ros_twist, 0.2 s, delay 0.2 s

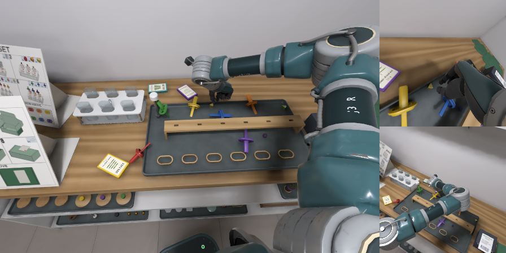R 575 -320 940, 3 2 -100, 27 -96 -1, 0, tips 15 35 125, 16 57 127, 6 43 74, -10 40 66, -22 39 59. Base. Head -21 53. Camera 123 -31 1443, 57 -21 -80, -35 -94 0

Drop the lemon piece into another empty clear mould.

twist: {linear: {x: 0.018, y: 0.007, z: -0.003}, angular: {x: -0.01, y: 0.06, z: -0.59}}
gripper: {position: 0.014}
thumb: {thumb_x: 0.000, thumb_y: 0.000, thumb_z: 0.000}
index: {index_x: 0.004, index_y: -0.016, index_z: -0.003}
middle: {middle_x: 0.000, middle_y: 0.000, middle_z: 0.000}
ring: {ring_x: 0.000, ring_y: 0.000, ring_z: 0.000}
little: {little_x: 0.000, little_y: 0.000, little_z: 0.000}
cmd_vel: {linear: {x: 0.000, y: 0.000}, angular: {z: 0.00}}
head: {pan: 0.00, tilt: 0.00}
